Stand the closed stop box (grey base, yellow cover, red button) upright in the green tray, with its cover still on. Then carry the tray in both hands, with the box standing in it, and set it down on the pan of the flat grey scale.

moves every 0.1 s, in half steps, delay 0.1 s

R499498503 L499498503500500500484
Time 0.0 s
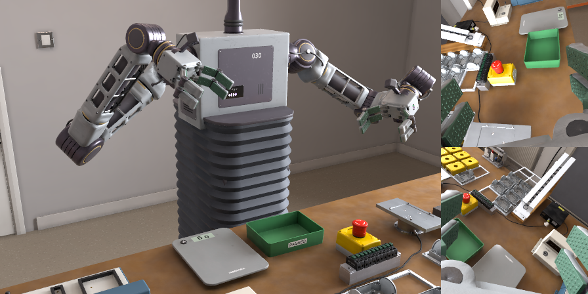C520 R495565514573550453447498415112e396612573 L608601562438547438431503572112e640615690

L498498501496502495500
L497498497490504487500
R499496503 L494500492480510474500
L491502489469518459500
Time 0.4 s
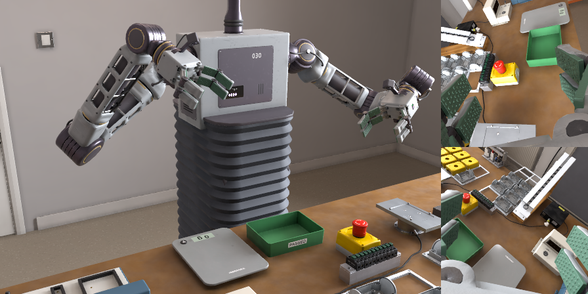C520 R495565514573550453447498415111e396612573 L608602561439548437433511573096e640616689

L490504487461524445500
L488506483453528433500
L487506480452534425500
L485508476455536422500
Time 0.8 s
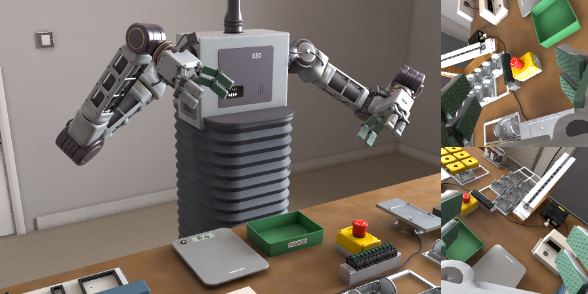C520 R495565514573551453447498415111e396612573 L606603557449553432463558573096e640616688

L484508472458538418500
L481510471461540417500
L479510468466542417500
L479512468470542417500
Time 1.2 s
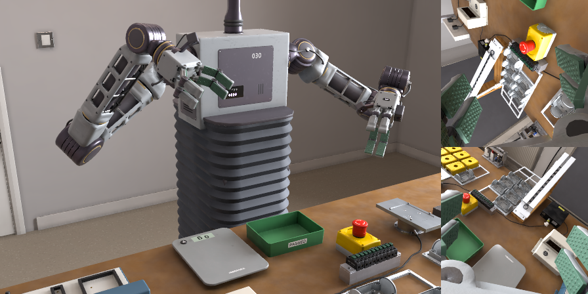C520 R495565514573551453447498415111e396612573 L602606551463559428527581552096e641614683

L479512468474544415500
L479512468478546416500
L479512468483548416500
L479512468485550417500
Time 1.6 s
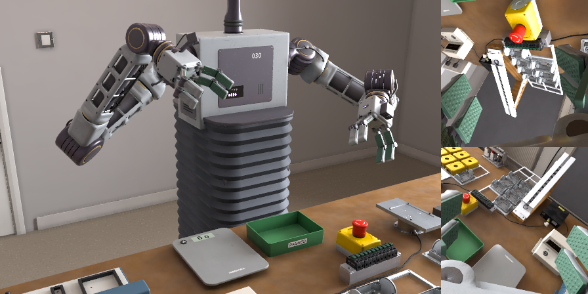C520 R495565514573551453447498415111e396612573 L598609544476564427578558524096e642611674

L479510468491552419500
L479510468493552420500
L479512468498552420500
L479514468500554421500
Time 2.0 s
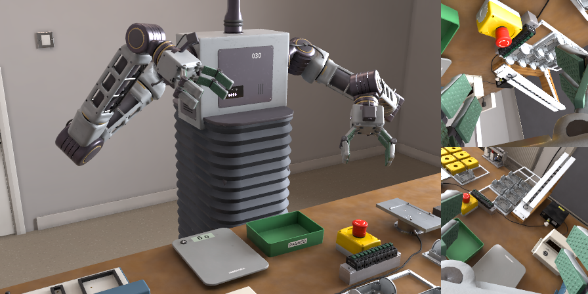C520 R495565514573551453447498415111e396612573 L593612535491570429598494481096e642606662

L480514469504558424500
L480514469508558424500
L482514469512558427500
L482516469514560428500e486456438
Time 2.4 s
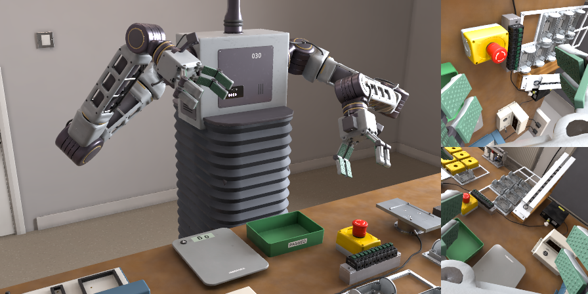C520 R495565514573551453447498415111e396612573 L588616528503575433564447444096e641599649

L483518470518562431500e485452441
L485520470521564434500
L485522471522566436500
L487522475524566439500
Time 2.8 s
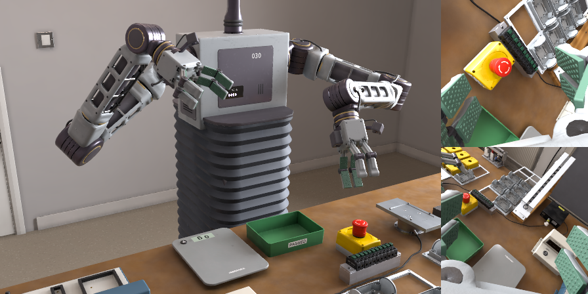C520 R495565514573550453447498415111e396612573 L585621520513579441500440420096e638590636

L491522480527566442500
L495522483529566446500
L498522486529564450500
L500522491526560456500
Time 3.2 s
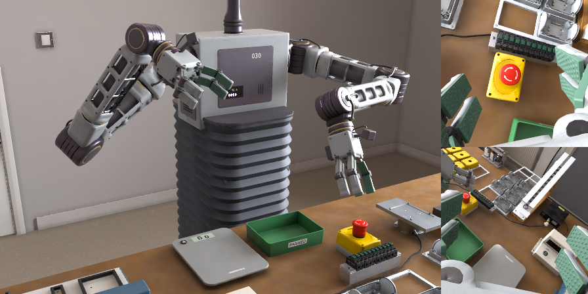C520 R495565514573551453447498415111e396612573 L583627515521584449440469426096e632582626

L503518497523552464500
L504514498518540472500
L503512501512526484500
L501508502
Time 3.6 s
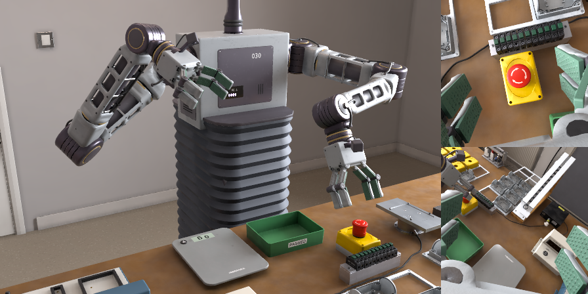C520 R495565514573550453447498415111e396612573 L583631514525586455414498449096e629577621

L501504502
L501500502500500500500
L501498502
hold
hold
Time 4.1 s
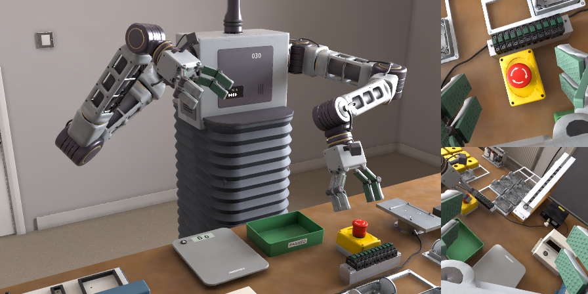C520 R495565514573550453447498415111e396612573 L583633513525586455412500452096e628577621

hold
hold
L502494505
hold
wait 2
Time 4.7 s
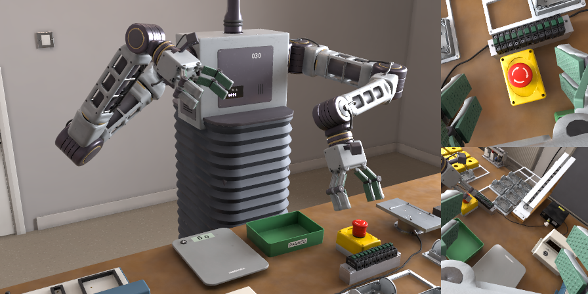C520 R495565514573550453447498415111e396612573 L583632514525586455412500452096e629577621

L500510500
L501528497
L503550492
L503562488e485524491
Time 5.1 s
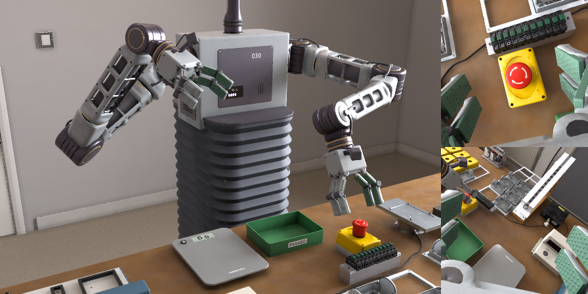C520 R495565514573550453447498415111e396612573 L583637513525586455412500452096e628578621

L503572488e483526490
L502568490
L502554495
L504540498
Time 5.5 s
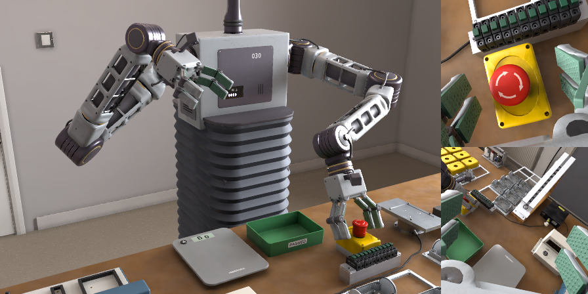C520 R495565514573551453447498415111e396612573 L584652510525586456413500452096e625584619

L504526498
L500520500
hold
L501500502
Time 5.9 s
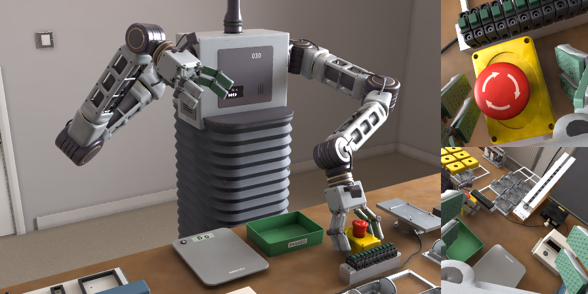C520 R495565514573550453447498415111e396612573 L584658509525586455412500452096e623587618

hold
L502496504500498500460
L502496504500498500460
L501496502498500501460
L501498502498500501464
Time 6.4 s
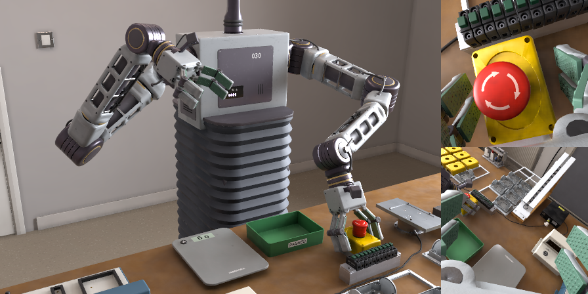C520 R495565514573550453447498415111e396612573 L584658509525586456413500451089e623587618

L502498504500500500500
hold
L501492502
L501480502
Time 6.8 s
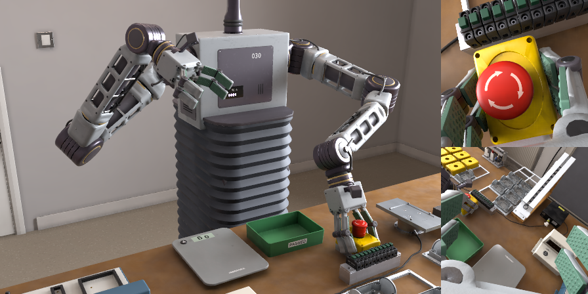C520 R495565514573550453447498415111e396612573 L584658509525586455413500451064e623588618

L501462502
L501442502
L488430507
L470428515500502500500
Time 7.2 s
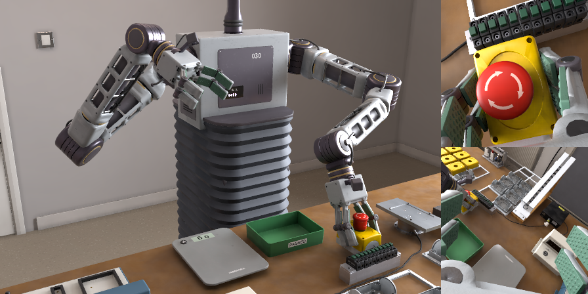C520 R495565514573550453447498415111e396612573 L585653509525586455413500451064e624585619

L449442522
L429468531500502500500
L416492537
L413502536500504500500e473500477
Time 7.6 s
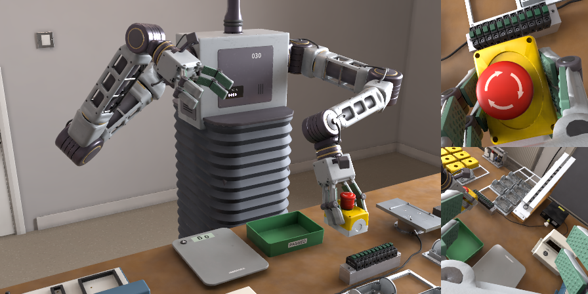C520 R495565514573550453447498415111e396612573 L574640513524586455412500452064e624581617

L415502535
L414500538500504500500
L418504538
L425504533500502500500
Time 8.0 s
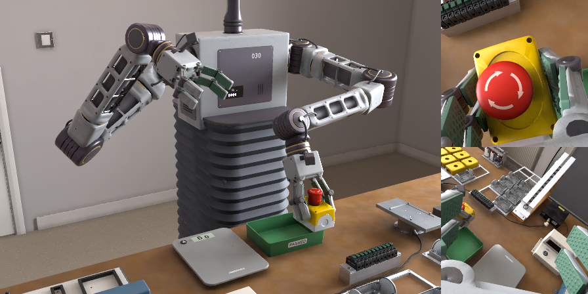C520 R495565514573550453447498415111e396612573 L555641521523586454411500454064e618581613

L440500526500502500500
L456498519500502500500
L475498513501502502500
L490498507
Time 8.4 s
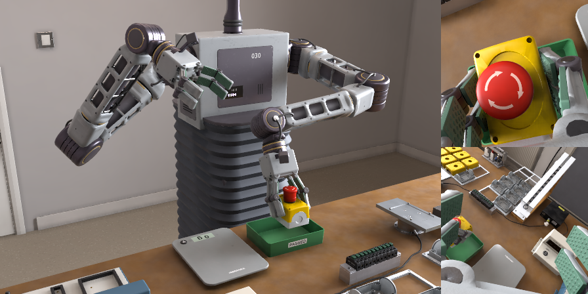C520 R495565514573550453447498415111e396612573 L542642526523586454410500456064e612583609

hold
hold
hold
L502508504
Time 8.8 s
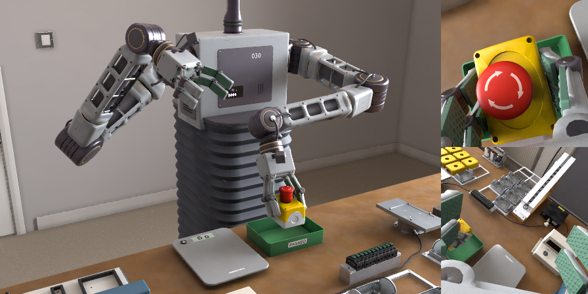C520 R495565514573550453447498415111e396612573 L540642526522586454410500456064e611583609

R502498504500500500460 L502522504
R503506501501502502460 L502536504497502499500
R504516500503504503460 L501542502
R506528499506506504460 L502540504
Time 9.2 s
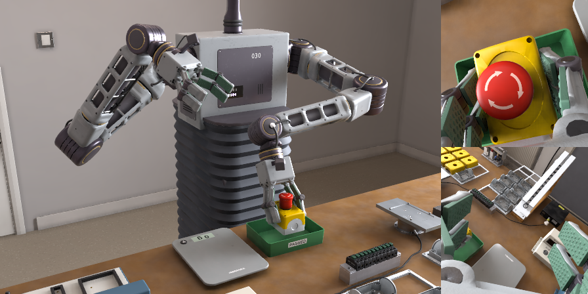C520 R495567514572551453446498416088e396612573 L541649526522586453410500457064e611585609

R510538498507510506460 L500530504
R512550497510512507474 L502520504500500500500
R514560498510514509500 L501516502
R514568496513516510500 L501512502
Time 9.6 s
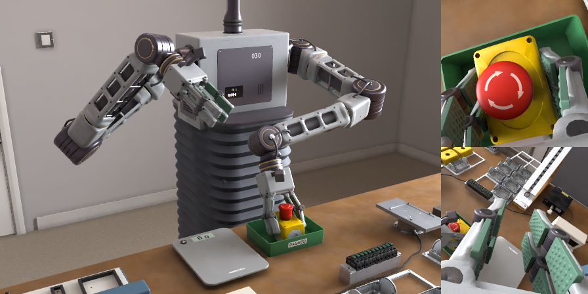C520 R497576513566557451440501420031e395612574 L541656526523586453410500457064e610589609

R515570495514518511500 L499508503500500500520
R516572497514518511500 L499502503
R514572498513518510500
R513572499513518510500 L502498504
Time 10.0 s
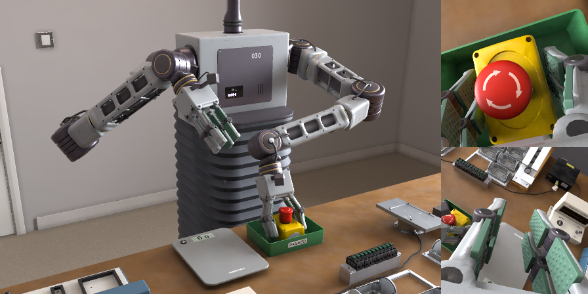C520 R500590511556566450431504428031e393609574 L541658526522586454410500457074e609590609

R515570500514516511500e512500484 L502496504
R516570502514516511500 L501490502
R519570503515518509500 L501478502
R520570506515518509500 L501462502
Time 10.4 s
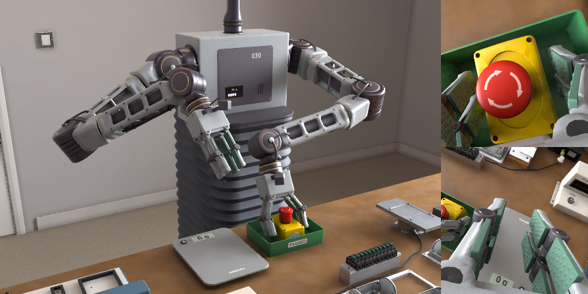C520 R504609510543576451421505439031e395609571 L541657526523586454410500457084e610590609

R526568508514516511500 L501446502
R530566513513516510500 L502426504
R536562517512514508500 L504408505500500500460
R545550522510512507500 L526414515501500502460
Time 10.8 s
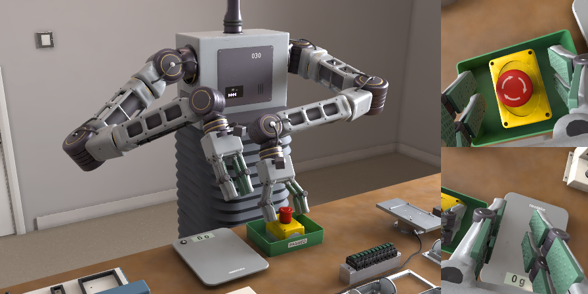C520 R509624512531584455414505450031e403614567 L541644527522586453410500457084e611585609

R549536527507508506500 L551432526499500503460
R546524526504506505500 L572466534497498503460e565480544
R540516522503504503500 L575492537499498503500
R530510518503502501500 L559504531501500502500
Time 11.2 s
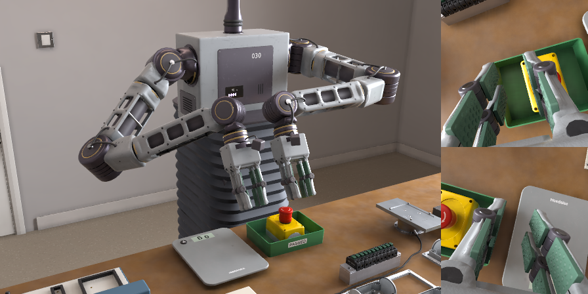C520 R518632516525587457411504455031e414621564 L550633531521585452410498457032e621579615

R518506512503502501500e519502489 L539504520501500502500
R508502508e509496490 L518502512
hold
L501498502500500500500
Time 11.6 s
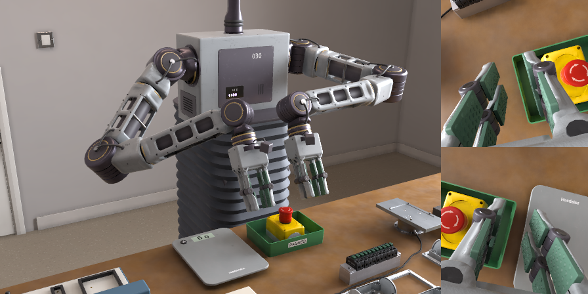C520 R522634518524588458410504457031e418622562 L559634535520586452410497457032e629579622

L501496502
hold
R501496502
R502494504
R502492504
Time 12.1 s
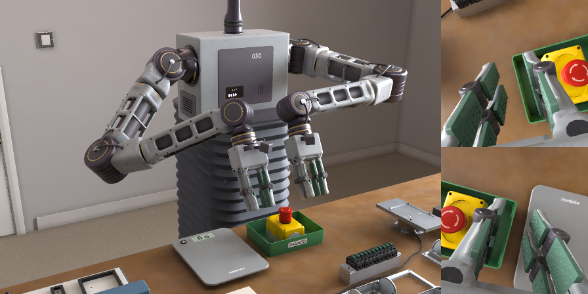C520 R522634518524588458410504456031e418622562 L559634535520586453410497457032e629579622

hold
hold
hold
R499510503498500501490 L502510504500500500490
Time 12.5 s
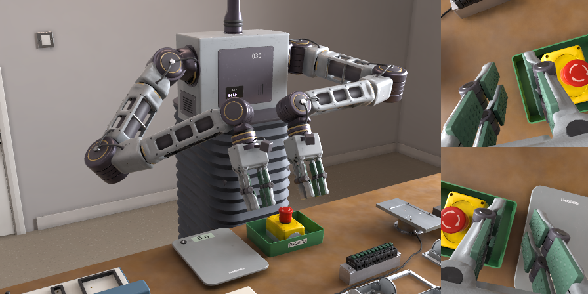C520 R523633518524588458410504456031e419622562 L559634535520586453410497457032e629579622

R500526504 L502526504
R498546505 L502546504
R498560505 L500556504
R498568505 L500562504
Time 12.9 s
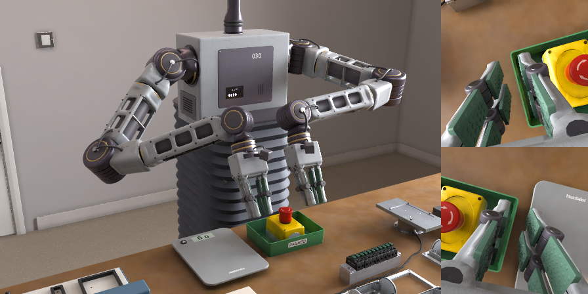C520 R522641518524588458410503456021e417623564 L559641535520586453410497456022e629582622

R499566503 L501560506
R499552503 L502548504
R502536504 L501534502
R501524502 L501522502
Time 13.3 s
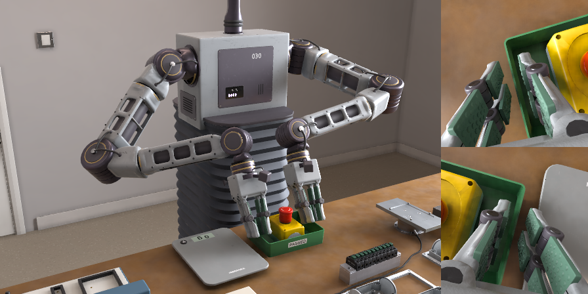C520 R522653519524588458410503456021e414625568 L559653536520586453410497456022e627588623

R501516502 L500518504
R500508504
L501500502
hold
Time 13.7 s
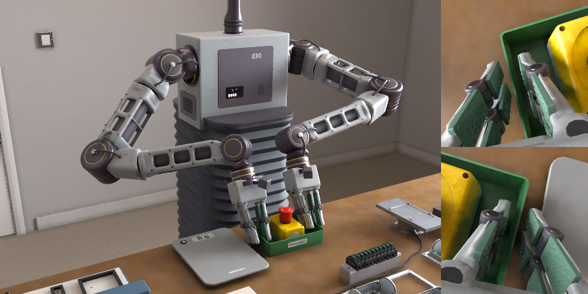C520 R522658519524588458410503456021e413625569 L559657536520586453410497457022e627590623

R501496502500500500478 L501496502501500502478
hold
hold
hold
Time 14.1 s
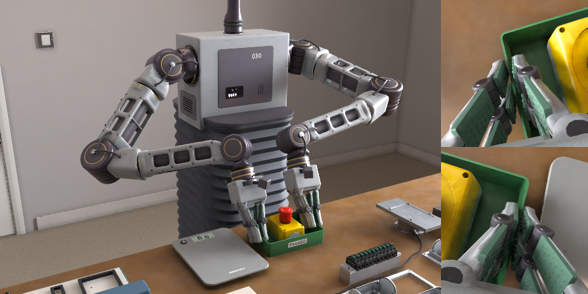C520 R522658519524588458410503456005e413625569 L559657536519586453410496457009e627590623

L499498503
hold
R501494502 L499496503
R501486502 L499486503
R501472502 L499474503499502498500
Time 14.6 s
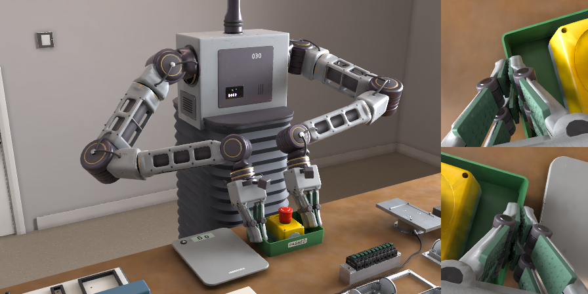C520 R522657519524588458410504457001e413625570 L559657536519586453410496456002e627590623

R497452499 L494454501
R489440494 L487442495
R466444478501498502500 L463444479
R444456461 L441456465499500498500
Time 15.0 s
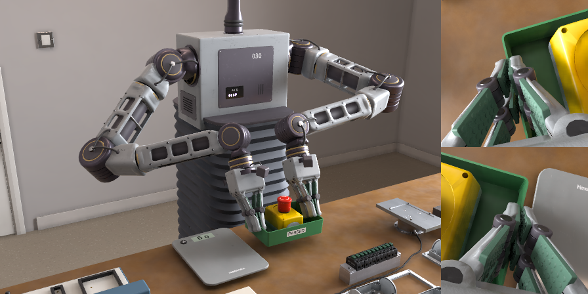C520 R520648518524587458410504457001e413623568 L558647534520586453410496456002e627587622

R428474451500496500500e447460508 L425474454
R423486449 L420486452499500498500
R424494450499496503500 L421494454
R426494451 L424494455497500499500
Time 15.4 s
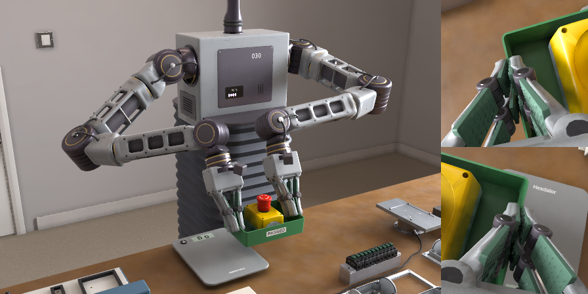C520 R505644507525587459411505455001e401615569 L542643524521586454411496454002e614585611

R426494451 L424496455e413496455
R424494450499496503500 L423496453499500498500
R426500451 L426500456
R436506458 L435506461499500498500
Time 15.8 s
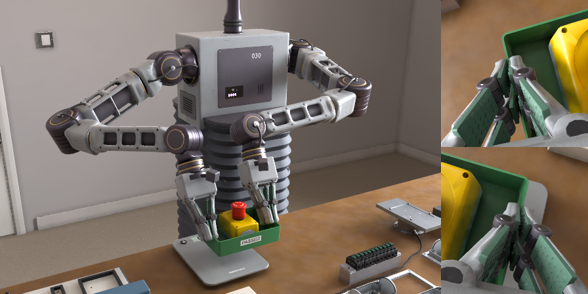C520 R489644496526587459412504453001e390603572 L526643514521586454412496452002e596585602

R458514473497498503500 L456516475
R479520487 L478520490
R493512499 L495514498
R499502503
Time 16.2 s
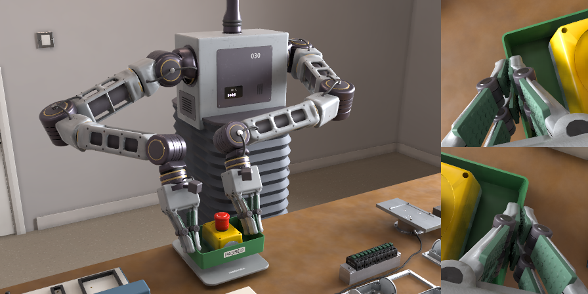C520 R481648490526587459412504452001e386597574 L518647509522586454413496452002e584587599

R500496504500498504500
hold
L499496503499504498500
hold
L502496504498504496500
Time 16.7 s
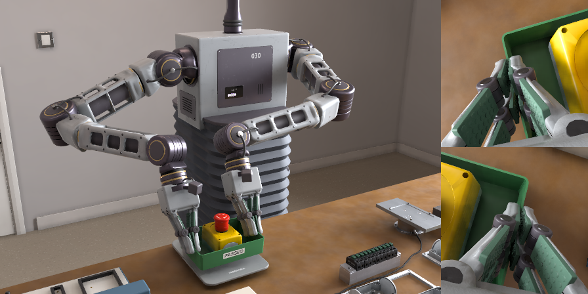C520 R481648490525587459412503453001e386597574 L517648509521586454412496452002e583587599

hold
hold
R500496504
R500496504502496504500
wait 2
R500506504 L499504503
R500514504 L499514503
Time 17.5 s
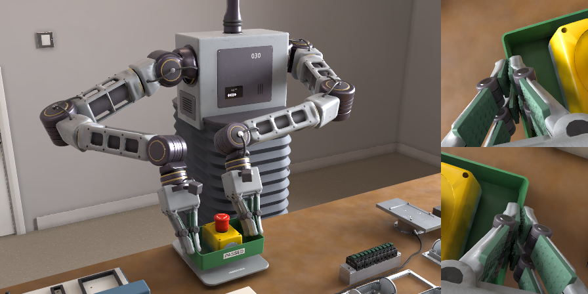C520 R481648490526587459412503453001e386597574 L518648509521586454412496452002e584587599

R500516504 L501516502
R500512504 L501512502498506496500
R500508504 L501508502
R500506504500498500522 L502506504499500498522
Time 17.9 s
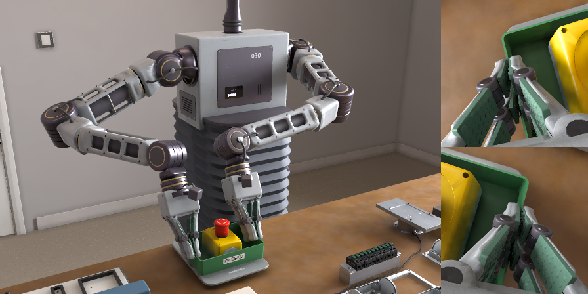C520 R481652490526587459412504453001e386599575 L518652509521586454412496452002e583589599

R500502504
R499500503499498503500 L501500502499502498500
hold
R501494502 L502496504
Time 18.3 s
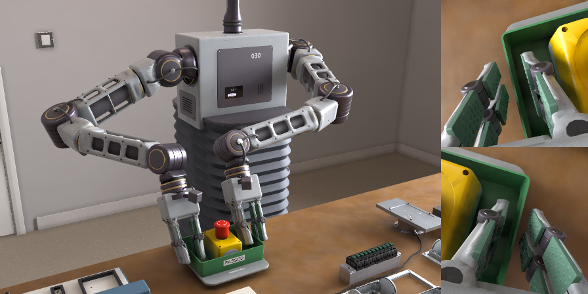C520 R481654490526587459412504453028e386599575 L518653509521586454412496452028e583589599

R502486504 L502484504
R502474504 L502470504
R499458503 L501452502
R499444503500500500540 L502438505500500500540
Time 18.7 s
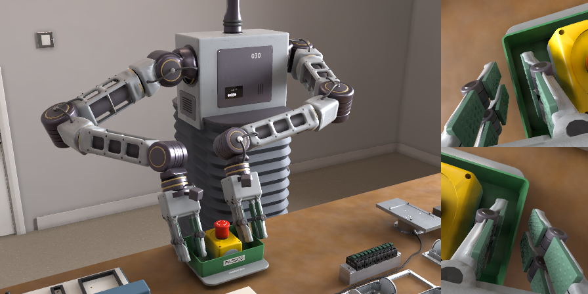C520 R482652490526587459412503452028e386599575 L518651509521586454412496453028e583588599

R494430507500500500540 L509426516500500500540
R485422511500500500540 L519422529500500500540
R479432516e479452507 L525436537e539470505
R478448519e482476514 L527452536
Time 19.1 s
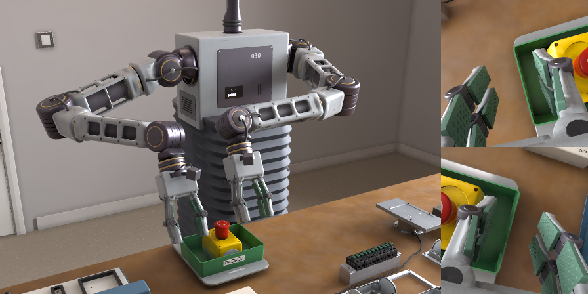C520 R480638491526587459412503452061e383590574 L519636511521586453412496453064e588583599

R476460519e488510523 L527464536
R472460521e494532527 L529464537
R468456523 L531460541
R470462522 L528466540
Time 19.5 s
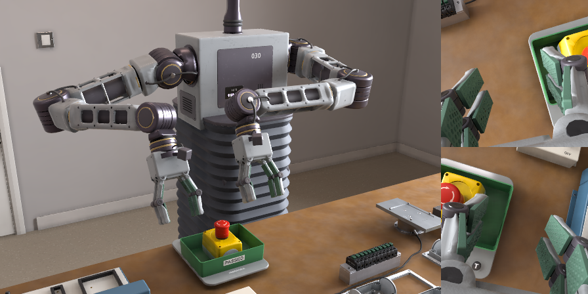C520 R475628495526587459412503452069e380591579 L525627519521586453412496453070e598578601

R478470519 L523474532
R487480510 L513484520
L506492508
R499496503 L502496504
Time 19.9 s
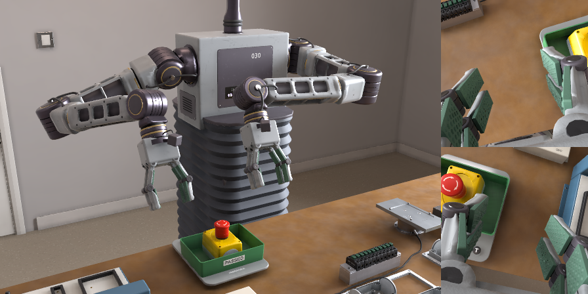C520 R470622498526587459412503452069e380596584 L530622525521586453412496453070e604577604

hold
hold
hold
hold
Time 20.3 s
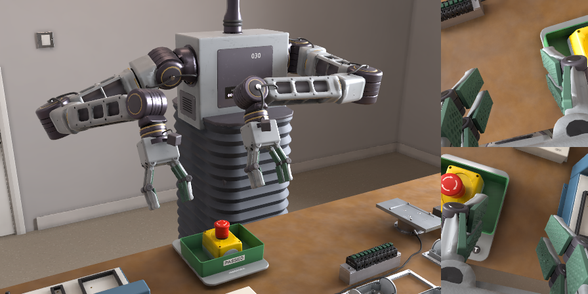C520 R470622498526587459412503452069e380596584 L530622525521586453412496453070e604576604

hold
hold
hold
hold
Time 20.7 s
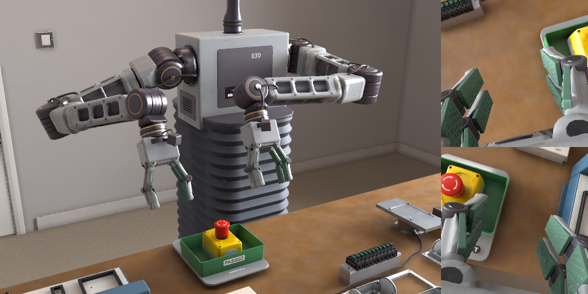C520 R470622498526587459412503452069e380596584 L530622525521586454412496453070e604576604

hold
hold
hold
hold
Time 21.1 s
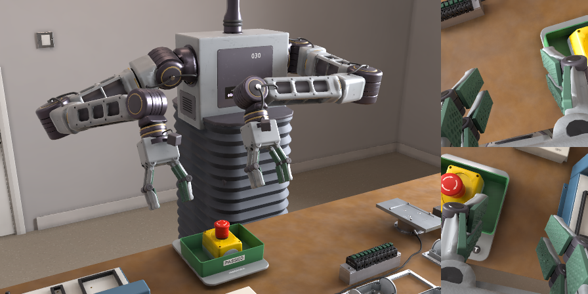C520 R470622498526587459412503452069e380596584 L530622525521586454412496453070e604576604

done
